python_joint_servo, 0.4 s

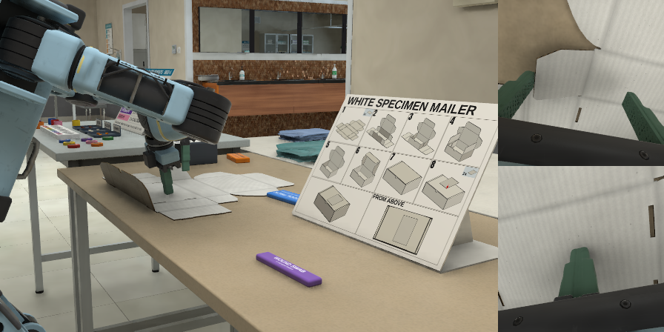R joints 91 27 -90 115 54 -79 92, 426 -38 17, 22 16 -96, -4 -98 -18, 0. L joints 95 27 -79 88 -107 90 56, 532 120 48, 0 -3 -100, -6 -100 3, 109. Torso joints 425. Base. Camera -199 -1355 331, 54 82 -17, 83 -55 0
right.servo_j([1.586, 0.476, -1.570, 2.001, 0.939, -1.379, 1.608])
right.gripper.move(0.000)
left.servo_j([1.656, 0.470, -1.382, 1.540, -1.862, 1.563, 0.981])
left.gripper.move(0.109)
torso.move(0.425)
base.move(0.000, 0.000, 0.000)

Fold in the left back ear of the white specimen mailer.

right.servo_j([1.574, 0.474, -1.580, 1.986, 0.929, -1.367, 1.603])
left.servo_j([1.658, 0.462, -1.377, 1.538, -1.854, 1.559, 0.982])
left.gripper.move(0.108)
